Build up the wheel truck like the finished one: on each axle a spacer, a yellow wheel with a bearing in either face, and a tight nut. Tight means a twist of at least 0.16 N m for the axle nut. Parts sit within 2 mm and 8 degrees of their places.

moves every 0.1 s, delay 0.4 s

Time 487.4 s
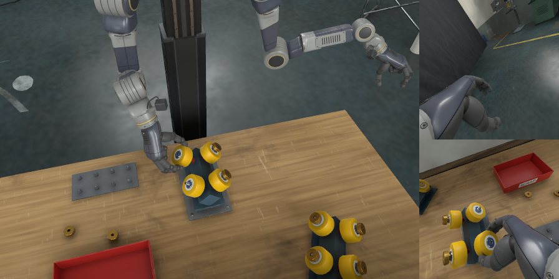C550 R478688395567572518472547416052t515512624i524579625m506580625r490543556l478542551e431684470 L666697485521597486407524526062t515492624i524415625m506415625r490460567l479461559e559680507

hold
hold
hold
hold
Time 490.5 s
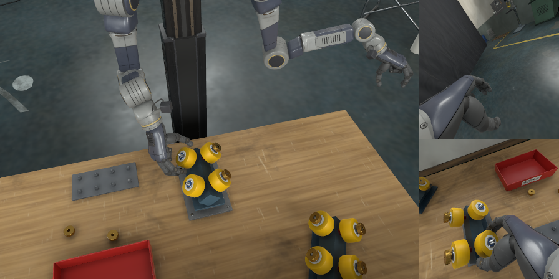C550 R480691396567572518473547416072t516503624i524590625m506591625r490542559l478540553e432684472 L666697485521597486407524526062t515492624i524415625m506415625r490460567l479461559e559680507

Rr500500502
Rr500500501l500500501
hold
hold
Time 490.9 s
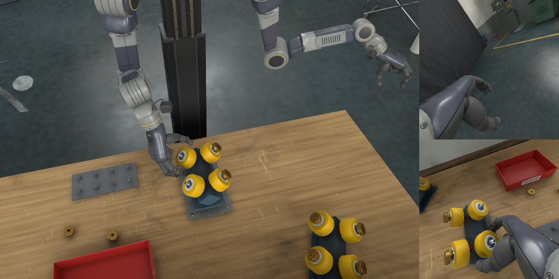C550 R480691396567572518473547416076t515501624i524592625m506592625r490540564l479539558e432684472 L666697485521597486407524526062t515492624i524415625m506415625r490460567l479461559e559680507

R495496500
R492493499
R488489497
R486487496t500501500
R484485495t500506500i499497500m500497500r500500499l500500499
R482485494t500503500i500497500r500500501l500501500
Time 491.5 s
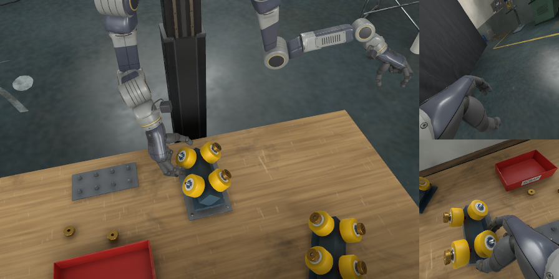C550 R479690395567572518472547416075t515502624i524592625m506592625r490540566l479539560e432684471 L666697485521597486407524526062t515492624i524415625m506415625r490460567l479461559e559680507

R479487493498497501500t500509500i500495500m500495500r500500499l500500499
R476489491496493502500t500501500i500498500m500498500r500500501l500500501
R475491488495489503500t500506500i500497500m500497500r500500499l501500500e488497482
R474493486494487504500t499500500i500499500m500499500r500500501
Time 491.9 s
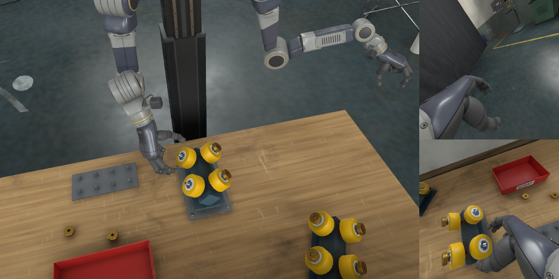C550 R474685394567572518472547416073t515503624i524592625m506592625r490540566l479539559e431683467 L666697485521597486407524526062t515492624i524415625m506415625r490460567l479461559e559680507

R473496486493487505500t500499500i500499500
R473497486492486505500t500499500
R474497486492485505500i500498500m500498500
R475497485492485505500t500501500i500497500m500497500
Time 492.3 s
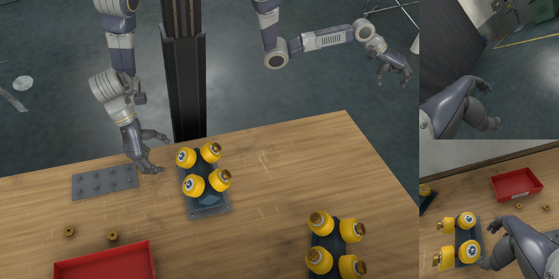C550 R463680388562575521482541411062t515509624i524587625m506587625r490540566l479539559e426682458 L666697485521597486407524526062t515492624i524415625m506415625r490460567l479461559e559680507

R475499484492486505500t500507500i500496500m500497500r500500499
R474500484492486505500t500502500m500498500r500500499
R474501485492486506500t500508500i500496500m500496500
R474501485492486506500t500499500i500499500m500498500r500500501
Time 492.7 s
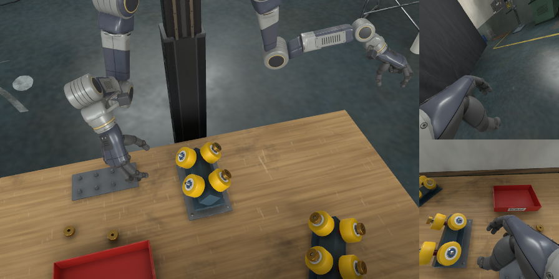C550 R451679382551582525500529404062t515509624i524586625m506586625r490540566l479539559e421680452 L666697485521597486407524526062t515492624i524415625m506415625r490460567l479461559e559680507

R475503485492485505500t500505500i500498500m500498500r500500499
R475505485492485505500t500499500r500500501
R476506486492486505500t500499500
R476506486492486505500t500499500
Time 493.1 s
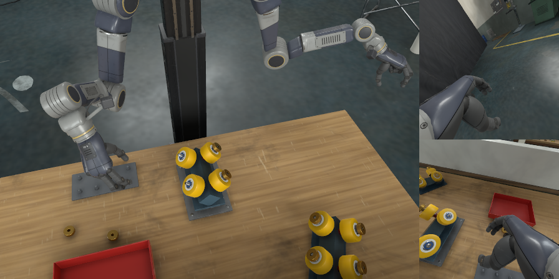C550 R441679375540588525517520403054t515513624i524582625m506583625r490540566l479539559e417677447 L666697485521597486407524526062t515492624i524415625m506415625r490460567l479461559e559680507

R477506486492485506500i500499500m500498500
R477506486492485506500t500501500i500498500m500497500
R476507486492486505500t500507500i500496500r500500499
R475508487492486505500t500502500i500497500m500497500
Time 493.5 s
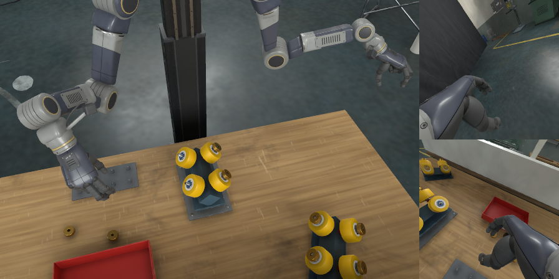C550 R428682367526594521540510409051t515514625i524581625m506581625r490540566l479539559e410673442 L666697485521597486407524526062t515492624i524415625m506415625r490460567l479461559e559680507

R476511488492485505500t500508499i500496500m500496500
R477513488492485505500t500499500i500499500m500498500
R479514488492487505500
R481516489493488505500e490492495
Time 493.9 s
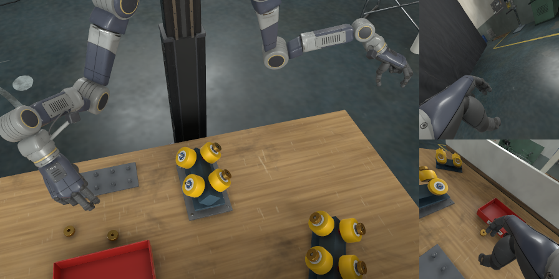C550 R417685360514598514559503419046t515517625i524578625m506578625r490540566l479539559e405669438 L666697485521597486407524526062t515492624i524415625m506415625r490460567l479461559e559680507

R484519491494489504500
R485520492495492503500
R489520493497496502500
R493520496
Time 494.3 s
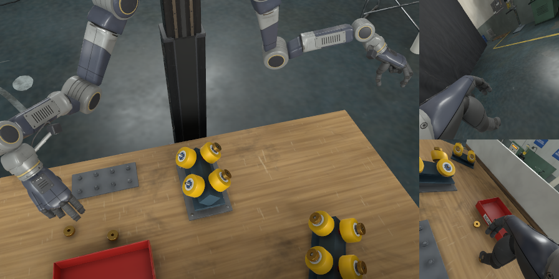C550 R407692354504600505575500434043t515518624i524576625m506576625r490540566l479539559e401665435 L666697485521597486407524526062t515492624i524415625m506415625r490460567l479461559e559680507

R497518499
R499516500
R500514501
R500512501
